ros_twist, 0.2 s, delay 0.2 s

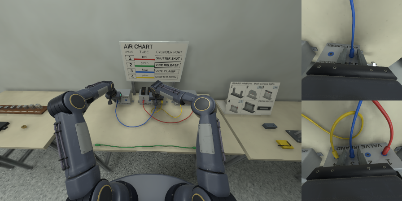R 679 -24 68, 35 0 -94, 0 100 0, 32. L 681 307 67, 34 0 -94, 0 100 0, 32. Base. Camera 57 3 665, 73 2 -68, 3 -100 0

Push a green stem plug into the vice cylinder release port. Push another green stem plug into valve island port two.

right_twist: {linear: {x: -0.140, y: -0.038, z: 0.101}, angular: {x: -0.01, y: 0.01, z: -0.15}}
right_gripper: {position: 0.032}
left_twist: {linear: {x: -0.144, y: 0.008, z: 0.100}, angular: {x: 0.00, y: -0.04, z: 0.15}}
left_gripper: {position: 0.032}
cmd_vel: {linear: {x: 0.000, y: 0.000}, angular: {z: 0.00}}
